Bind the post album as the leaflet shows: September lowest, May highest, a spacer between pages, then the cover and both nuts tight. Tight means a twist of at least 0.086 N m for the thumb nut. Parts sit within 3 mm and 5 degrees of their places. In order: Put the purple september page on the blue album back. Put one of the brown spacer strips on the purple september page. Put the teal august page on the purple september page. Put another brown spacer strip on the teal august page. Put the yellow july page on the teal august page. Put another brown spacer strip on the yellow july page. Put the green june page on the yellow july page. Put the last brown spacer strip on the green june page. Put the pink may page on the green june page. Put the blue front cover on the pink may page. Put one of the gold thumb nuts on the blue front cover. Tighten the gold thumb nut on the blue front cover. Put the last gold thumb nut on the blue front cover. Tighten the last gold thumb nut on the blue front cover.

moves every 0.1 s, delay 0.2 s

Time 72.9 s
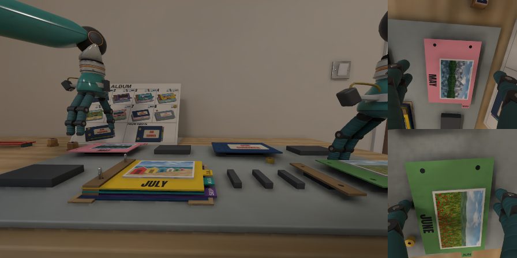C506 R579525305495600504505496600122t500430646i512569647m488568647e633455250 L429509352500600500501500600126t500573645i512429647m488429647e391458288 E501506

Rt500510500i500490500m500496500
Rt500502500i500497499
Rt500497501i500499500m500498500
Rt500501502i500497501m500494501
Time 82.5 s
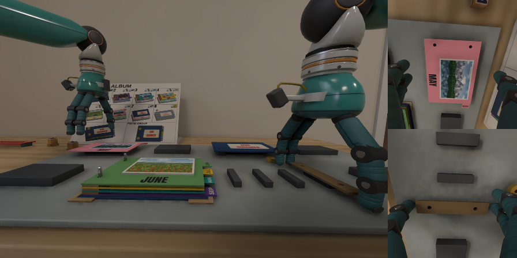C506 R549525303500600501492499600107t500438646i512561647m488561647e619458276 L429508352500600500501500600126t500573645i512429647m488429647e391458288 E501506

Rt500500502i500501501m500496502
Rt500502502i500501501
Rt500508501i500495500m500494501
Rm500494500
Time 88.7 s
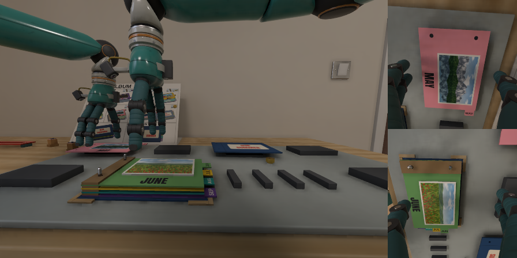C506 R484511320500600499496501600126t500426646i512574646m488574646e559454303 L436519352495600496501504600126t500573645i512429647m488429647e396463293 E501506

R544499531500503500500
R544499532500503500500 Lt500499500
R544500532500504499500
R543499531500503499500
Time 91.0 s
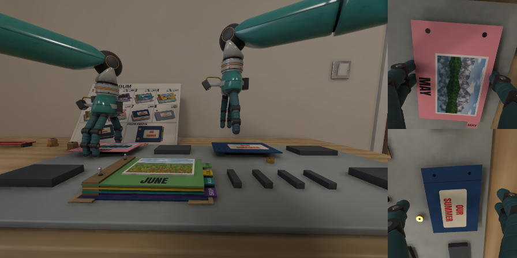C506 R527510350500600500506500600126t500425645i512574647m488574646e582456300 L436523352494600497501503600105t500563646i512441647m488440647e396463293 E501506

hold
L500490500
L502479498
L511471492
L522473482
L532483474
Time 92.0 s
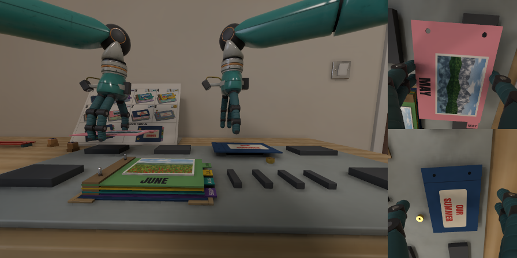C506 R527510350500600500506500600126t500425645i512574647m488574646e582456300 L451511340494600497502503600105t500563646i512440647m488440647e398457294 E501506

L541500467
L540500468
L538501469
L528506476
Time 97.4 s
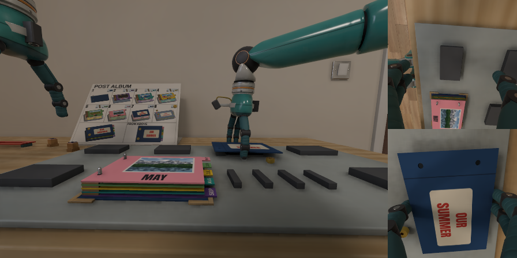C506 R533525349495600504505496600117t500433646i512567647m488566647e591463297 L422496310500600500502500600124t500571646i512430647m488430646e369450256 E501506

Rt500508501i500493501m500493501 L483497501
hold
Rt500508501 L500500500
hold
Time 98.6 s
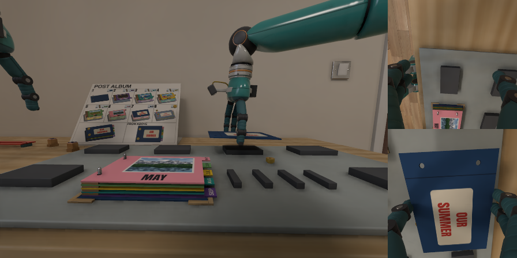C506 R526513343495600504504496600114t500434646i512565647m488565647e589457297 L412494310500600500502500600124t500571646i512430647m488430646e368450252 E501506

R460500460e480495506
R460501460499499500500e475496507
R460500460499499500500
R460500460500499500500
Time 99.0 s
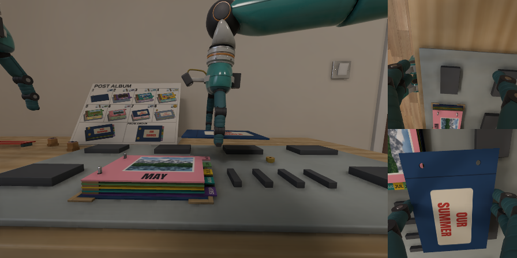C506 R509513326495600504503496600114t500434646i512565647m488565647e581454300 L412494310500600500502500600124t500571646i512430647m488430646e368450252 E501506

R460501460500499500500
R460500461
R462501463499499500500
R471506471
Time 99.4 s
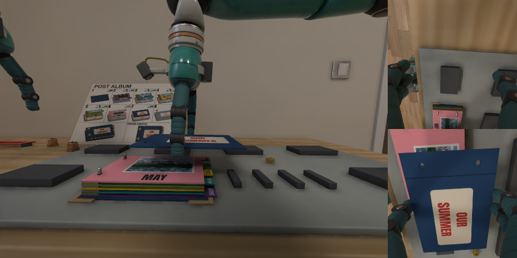C506 R491513309495600504502496600114t500434646i512565647m488565647e566453302 L412494310500600500502500600124t500571646i512430647m488430646e368450252 E501506

R482510481e480499500
R492508491e491500500
R498503498
R500501500500499501500
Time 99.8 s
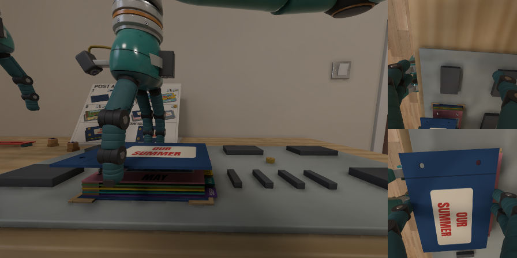C506 R480516297495600503501497600114t500434646i512565647m488565647e557452302 L412494310500600500502500600124t500571646i512430647m488430646e368450252 E501506

hold
R500500500500500500500
hold
R500500501
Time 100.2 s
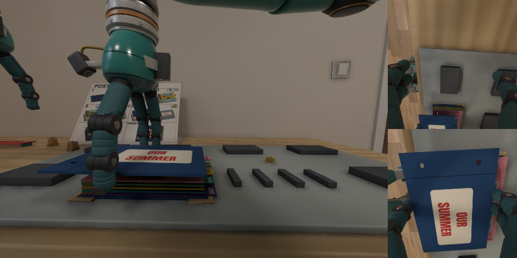C506 R480516297495600503501497600114t500434646i512565647m488565647e557452303 L412494310500600500502500600124t500571646i512430647m488430646e368450252 E501506

R501501506
R502502511
R502503515
R502504517
R502503515500501500500
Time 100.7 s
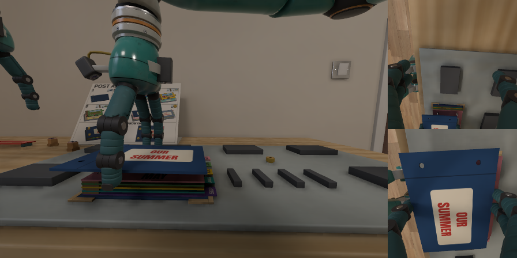C506 R480517302495600503501497600114t500434646i512565647m488565647e558454303 L412494310500600500502500600124t500571646i512430647m488430646e368450252 E501506

R502502511
R501503506
R500505502
R500505500
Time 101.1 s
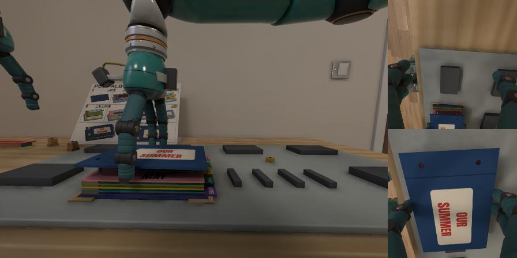C506 R481518306495600503501497600114t500434646i512565647m488565647e559455303 L412494310500600500502500600124t500571646i512430647m488430646e368450252 E501506

R500504500
R500503500500500499500
R499502500499500498500
R499501500498500498500
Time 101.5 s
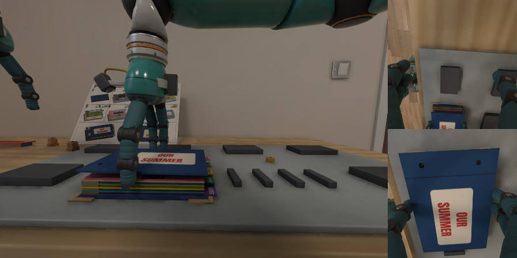C506 R481520306495600503501497600114t500434646i512565647m488565647e558456303 L412494310500600500502500600124t500571646i512430647m488430646e368450252 E501506

R500501500498500498500
R500502500498500497500
hold
R500501500499500499500
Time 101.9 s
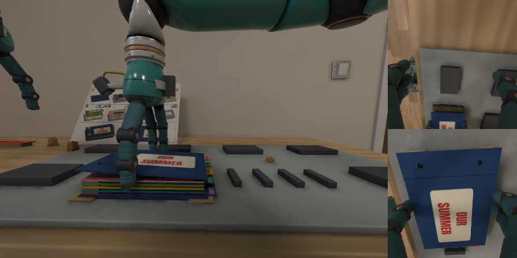C506 R481521306499600500501500600114t500434646i512565647m488565647e556457303 L412494310500600500502500600124t500571646i512430647m488430646e368450252 E501506

hold
hold
hold
R500501500
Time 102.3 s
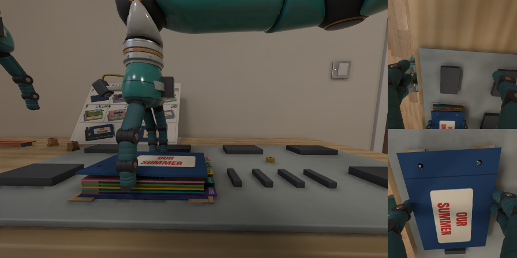C506 R481521306500600500501500600114t500434646i512565647m488565647e556457303 L412494310500600500502500600124t500571646i512430647m488430646e368450252 E501506

R500502500t500506501i500495501m500495501
R500502500t500502500i500498500m500498500
Rt500499500i500501500m500501500
R500499500t500498500i500502500m500502500
R500495500t500497500i500504500m500504500
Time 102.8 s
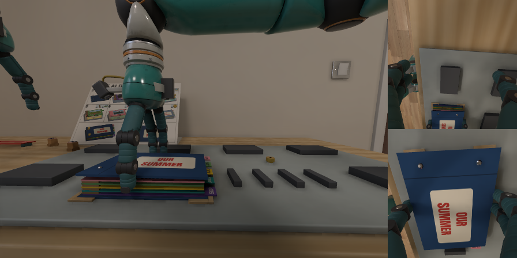C506 R481522306500600499501501600116t500433646i512566647m488566647e556457303 L412494310500600500502500600124t500571646i512430647m488430646e368450252 E501506

R500484500t500496500i500504500m500504500
R502475500500499500500t500494500i500506500m500506500
R511472503500497500500t500495500e510483497
R522475507500494500500t500502500i500495500m500495500e520484496
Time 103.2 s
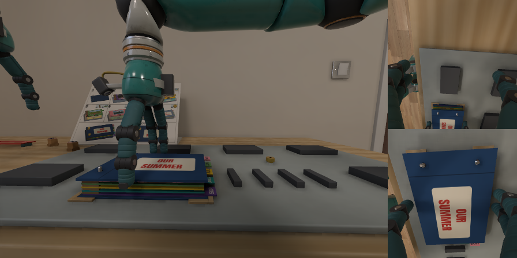C506 R481515306500600500501500600126t500428646i512571647m488571647e556454303 L412494310500600500502500600124t500571646i512430647m488430646e368450252 E501506

R532486511500489500500t500512500i500488500m500488500
R540497513500484500500i500489500m500488500
R545503515500482500500t500510500i500489500m500489500
R548505516500483499500t500507500i500489500m500489500
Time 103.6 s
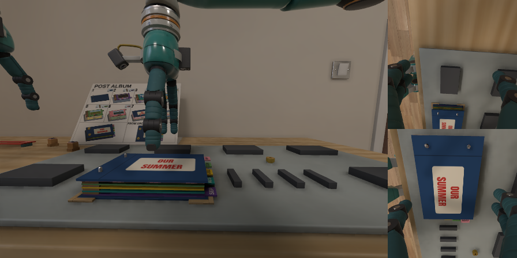C506 R492509310500600500489500599113t500434646i512564647m488564647e569451302 L412494310500600500502500600124t500571646i512430647m488430646e368450252 E501506

R549505516500483499500t500506500i500489500m500489500
R549505516500483500500t500505500i500489500m500489500e540505488
R549505516500482500500t500506500i500489497m500489496e540504485
R548505516500482500500t500507499i500489492m500488491e537505484
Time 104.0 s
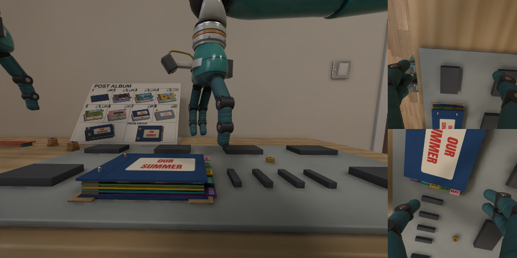C506 R513511316500600500463500593091t500443646i512551647m488551647e588455297 L412494310500600500502500600124t500571646i512430647m488430646e368450252 E501506

R548505516500483499500t500509499i500488486m500487485e534505483
R547504516500483499500t500509497i500488487m500488488
R540503513500485500500t500509494i500489492m500489493
R530503510500489500500t500509490i500496496m500497497
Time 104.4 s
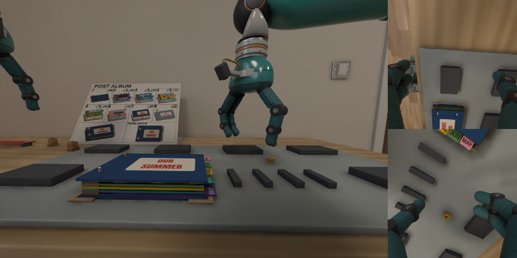C506 R534513323500600500440500580066t500452645i512535636m488534635e603457290 L412494310500600500502500600124t500571646i512430647m488430646e368450252 E501506

R516502506500494499500t500513487i500498499m500496499
R505501502t500511490i500497500
Rt500508494
Rt500504500i500499500
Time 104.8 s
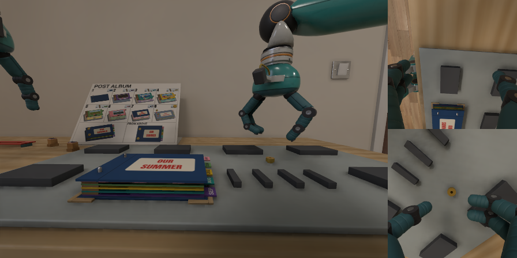C506 R544514327500600500430500571044t500467633i512528631m488527631e607458287 L412494310500600500502500600124t500571646i512430647m488430646e368450252 E501506

Rt500496504i500498499m500497499
Rt500499500i500499500m500499500
Rt500503498i500499500
hold
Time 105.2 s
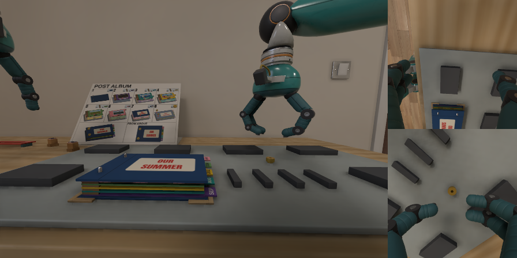C506 R545514327500600500430501571039t500470632i512526630m488525630e607458287 L412494310500600500502500600124t500571646i512430647m488430646e368450252 E501506

hold
hold
R500511499t500504500i500496500m500496500
R500522499t500501499i500498499m500498499
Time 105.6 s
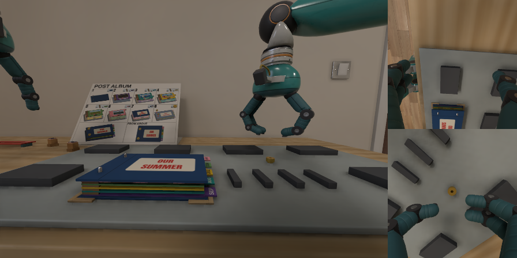C506 R544514327501600500430501571034t500474629i512525631m488525630e607458287 L412494310500600500502500600124t500571646i512430647m488430646e368450252 E501506

R500530499t500502500i500497500m500497500
R500530499t500500499i500499500m500499500
R500524500t500502499i500498499m500498499
R500515500t500499500i500499500m500500501
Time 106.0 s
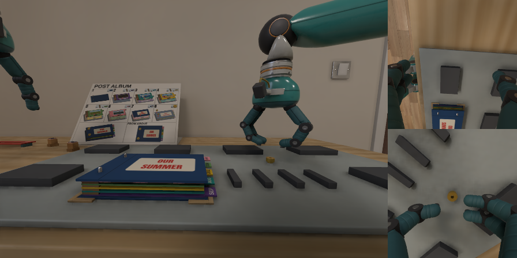C506 R544524326500600500430501571030t500476629i512522630m488522630e608463287 L412494310500600500502500600124t500571646i512430647m488430646e368450252 E501506

R500507500t500502500i500498500m500498500
Rt500502501i500500501m500500501
Rt500502500i500499500m500499500
Rt500503500i500497500m500497500
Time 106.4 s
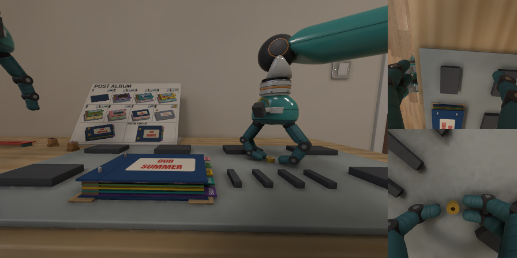C506 R544529326500600500430500571026t500478629i512521630m488521631e608465288 L412494310500600500502500600124t500571646i512430647m488430646e368450252 E501506

Rt500504500i500495500m500495500
Ri500495500m500495500
Rt500504500i500495500m500495500
Ri500495500m500495500
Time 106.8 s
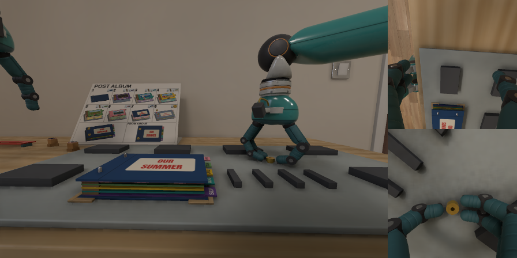C506 R544529326500600500430500571018t500481629i512516630m488516631e608465288 L412494310500600500502500600124t500571646i512430647m488430646e368450252 E501506

Rt500503500i500495500m500495500
Rt500503500i500495500m500495500
Rt500499500i500495500m500495500
Rt500500499i500499499m500499499
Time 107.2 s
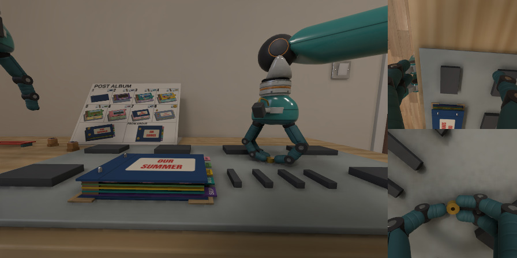C506 R544529326500600500430500571011t500484630i512512631m488511631e608465288 L412494310500600500502500600124t500571646i512430647m488430646e368450252 E501506

Rt500503498i500499498m500499498
Rt500506497i500498498m500498498
hold
Rt500505498i500496498m500496498
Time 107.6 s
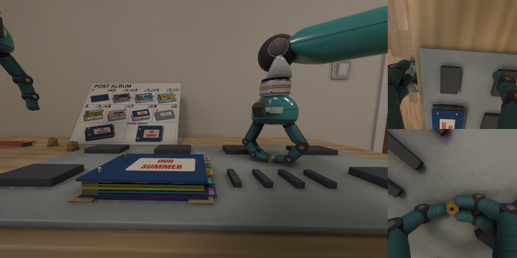C506 R544529326500600500430500571009t500485628i512511630m488511630e608465288 L412494310500600500502500600124t500571646i512430647m488430646e368450252 E501506

hold
hold
Ri500495498
hold
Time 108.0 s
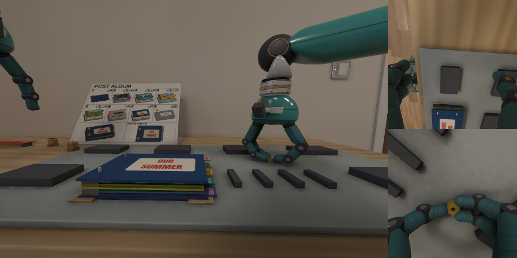C506 R544529326500600500430500571009t500485628i512511630m488510630e608465288 L412494310500600500502500600124t500571646i512430647m488430646e368450252 E501506

hold
R500489500e500492499
R498477499e499487499
R492468497500499500500e495483501
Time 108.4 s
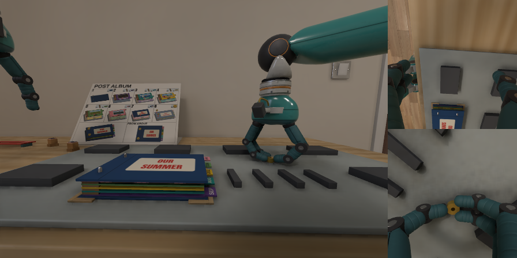C506 R544528326500600500430500571008t500485628i512511630m488510630e608464287 L412494310500600500502500600124t500571646i512430647m488430646e368450252 E501506

R485467494500496500500
R472477491500490500500
R461492487500485500500
R454499485500483500500
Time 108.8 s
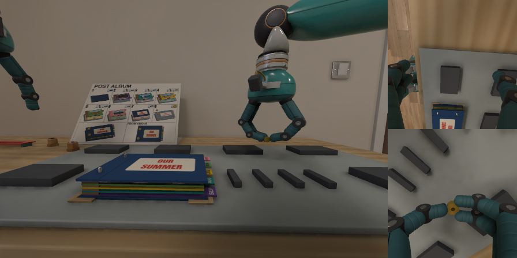C506 R538515324500600500425500566008t500485628i512511630m488510630e604458290 L412494310500600500502500600124t500571646i512430647m488430646e368450252 E501506

R451500485500483500500
R450500484500483500500e461499518
R450500483500483500500e458498516
R450500483500483500500e456500514
